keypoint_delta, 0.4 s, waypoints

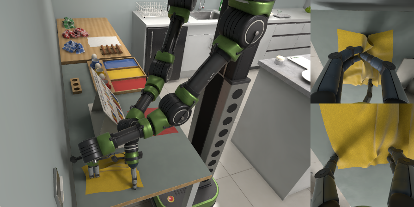R -40 868 622, 0 100 1, -29 -1 96, 121, tips 0 -70 147, 12 68 148, -12 68 148. L -201 839 595, 0 100 0, -29 0 96, 0, tips 0 4 141, 12 -7 144, -12 -8 144. Base. Camera 1685, 5 60 80, 100 -8 0

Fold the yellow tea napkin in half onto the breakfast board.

R499480509484499554516500449t500532503i500476503m500475503 L499498503t500486492i500512494m500514494 B500500500
